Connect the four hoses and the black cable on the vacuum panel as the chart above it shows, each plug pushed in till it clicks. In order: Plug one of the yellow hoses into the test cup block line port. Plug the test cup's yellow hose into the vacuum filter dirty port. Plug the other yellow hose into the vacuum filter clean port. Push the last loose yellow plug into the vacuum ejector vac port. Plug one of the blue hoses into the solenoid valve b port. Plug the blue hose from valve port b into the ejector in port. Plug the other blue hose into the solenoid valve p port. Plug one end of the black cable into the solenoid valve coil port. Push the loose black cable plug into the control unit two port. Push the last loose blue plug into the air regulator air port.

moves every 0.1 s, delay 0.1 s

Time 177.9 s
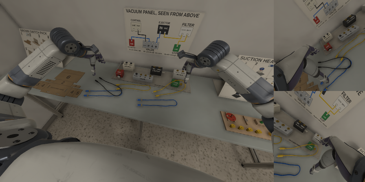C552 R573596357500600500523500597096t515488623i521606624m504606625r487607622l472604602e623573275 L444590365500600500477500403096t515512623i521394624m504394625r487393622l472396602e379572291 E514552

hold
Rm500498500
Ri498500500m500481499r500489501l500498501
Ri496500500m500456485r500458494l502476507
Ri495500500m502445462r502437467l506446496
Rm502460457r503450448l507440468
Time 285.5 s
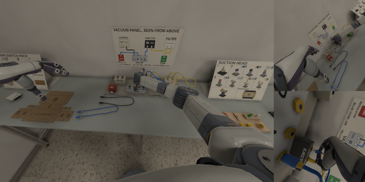C546 R522627426573542554439505579000t518535606i519556608m507545562r490544556l478542551e561588325 L425559315515594531459534415096t515512623i521394624m504394625r487393622l472396602e365573230 E487546

hold
R500500500t501511495
hold
hold
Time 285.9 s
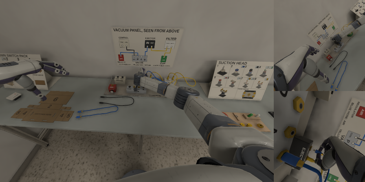C546 R523627425574540555439503579001t519535607i518556608m507546561r490543555l478543550e561588325 L425559315515594531459534415096t515512623i521394624m504394625r487393622l472396602e365573230 E487546

Rm500499501r500500501l500499501
hold
hold
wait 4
R500502500503500498500
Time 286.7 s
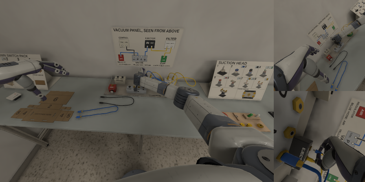C546 R523627426574540555439503579001t519535607i518556608m507545562r490543556l478542551e561588325 L425559315515594531459535415096t515512623i521394624m504394625r487393622l472396602e365573230 E487546

R500503501506500496500
R500504501508500496500e495502500
R500503501507500496500
R500504500505500497500
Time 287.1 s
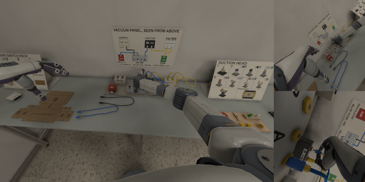C546 R523628426576530558440498580001t519535607i518556608m507545562r490543556l478542551e559589325 L425559315515594531459534415096t515512623i521394624m504394625r487393622l472396602e365573230 E487546

R499505500l501500500
R500506500
R500506500
R500507500t501512494i503488492
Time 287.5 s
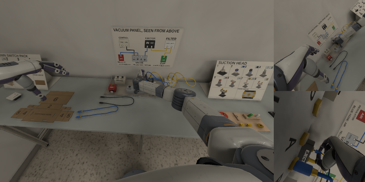C546 R523629426576528559439497580000t519535607i519556608m507545562r490543556l478542551e558590325 L425559315515594531459535415096t515512623i521394624m504394625r487393622l472396602e365573231 E487546

R500507500t501515492i503485490
R501507500499500501500t502517490i504483487
Rt503519488i505481485
Rt503522487i505479483
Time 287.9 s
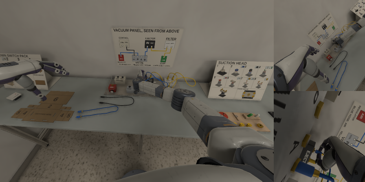C546 R523630426576529559439497580000t518535606i519556608m507545562r490543556l478542551e558591325 L425559315515594531459535415096t515512623i521394624m504394625r487393622l472396602e365573231 E487546

Rt504524485i506478481
hold
R501507500
R501509500499500502500
R501511500499500503500
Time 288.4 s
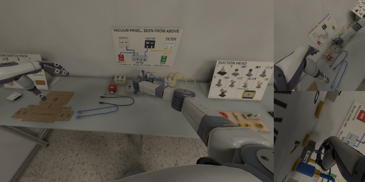C546 R523630426576529559439496580000t518535606i519556608m507545562r490543556l478542551e558591325 L425559315515594531459535415096t515512623i521394624m504394625r487393622l472396602e365573231 E487546

R501513500
R501513501
R501514500
Rt504524484i505478483
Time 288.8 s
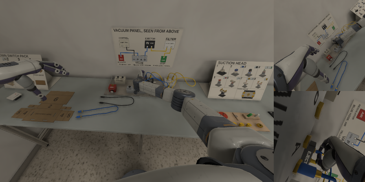C546 R523631427575531559440495580000t517535606i518556608m507545562r490543556l478542551e558591325 L425559315515594531459535416096t515512623i521394624m504394625r487393622l472396602e365573231 E487546

hold
R501510500
R502511500
R502512500
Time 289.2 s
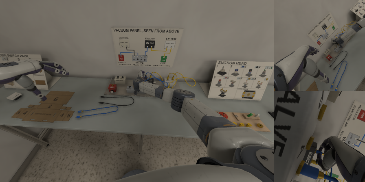C546 R522632427575531559440495579000t516536606i518557608m507545562r490543556l478542551e557592325 L425559315515594531459535416096t515512623i521394624m504394625r487393622l472396602e365573231 E487546

hold
R502513501
hold
hold
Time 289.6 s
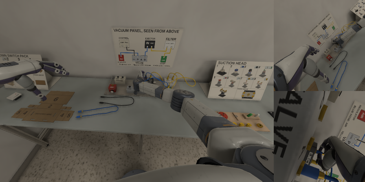C546 R522632427575531559440495579000t516536606i518557609m507545562r490543556l478542551e557592325 L425559315515594531459535416096t515512623i521394624m504394625r487393622l472396602e366573232 E487546

hold
R501501502t504518488i504482487
R502499501t501507497i501493497
Rt500499500i500501500
Rt499497500i500503500
